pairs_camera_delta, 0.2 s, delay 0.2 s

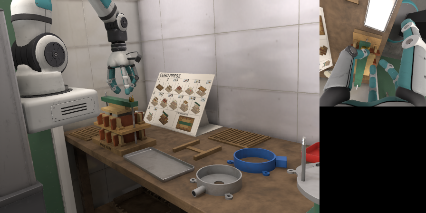R -144 -69 1138, 9 97 21, -100 7 6, 37, tips 0 -27 147, 95 -31 142, 16 21 147, -16 22 147, -95 -31 142. Base. Camera 423, -9 -97 -21

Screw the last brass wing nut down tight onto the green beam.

position x=+0 y=-5 z=+16 rotation rx=-0.1 ry=-0.5 rz=-0.1 grip=+1 thumb thumb_x=+0 thumb_y=+0 thumb_z=+0 index index_x=-12 index_y=+4 index_z=+6 middle middle_x=+0 middle_y=+0 middle_z=+0 ring ring_x=+0 ring_y=+0 ring_z=+0 little little_x=+12 little_y=+4 little_z=+6
